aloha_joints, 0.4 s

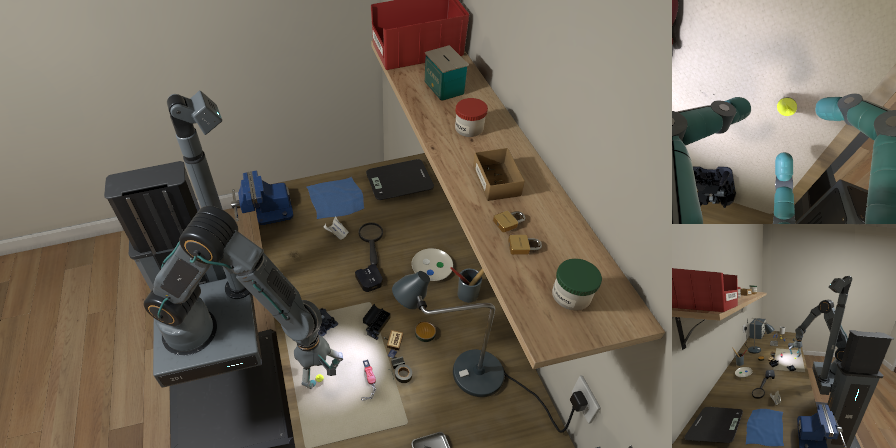R joints -57 27 123 -6 30 142, 284 350 50, 2 6 -100, -8 -100 -7, 62, tips 0 -40 142, 34 19 142, -34 20 141. Torso joints 405. Camera 1049 348 1469, -67 9 -74, 21 97 -8
[-0.992, 0.464, 2.153, -0.100, 0.530, 2.473, 0.44, 0.000, -0.040, 0.142, 0.034, 0.019, 0.142, -0.034, 0.020, 0.141, 0.405]

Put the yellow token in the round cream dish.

[-1.001, 0.593, 2.116, -0.113, 0.504, 2.508, 0.27, 0.000, -0.028, 0.132, 0.025, 0.015, 0.132, -0.025, 0.015, 0.132, 0.405]
